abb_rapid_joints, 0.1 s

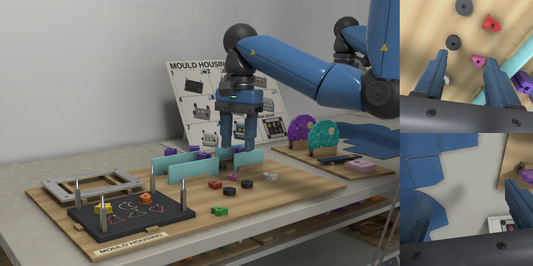R joints 8 11 103 0 -114 -8, 485 -272 141, 0 0 -100, 0 100 0, 94. L joints 11 -6 117 0 -111 -85, 383 275 109, 0 1 -100, 96 28 0, 48. Torso joints 793. Base. Camera -318 960 345, 75 -62 -21, -63 -77 1
T_ROB_R: MoveAbsJ [7.8,10.9,103.5,-0.1,-114.3,-7.9], vmax, fine, tool0;
T_ROB_R: g_MoveTo 94.0;
T_ROB_L: MoveAbsJ [10.8,-6.0,117.1,-0.4,-111.1,-84.5], vmax, fine, tool0;
T_ROB_L: g_MoveTo 47.8;
Set_torso [793.0];
Set_base [0.0,0.0,0.0];

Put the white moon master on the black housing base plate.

T_ROB_L: MoveAbsJ [-0.6,-8.4,118.0,-0.1,-109.4,-75.6], vmax, fine, tool0;
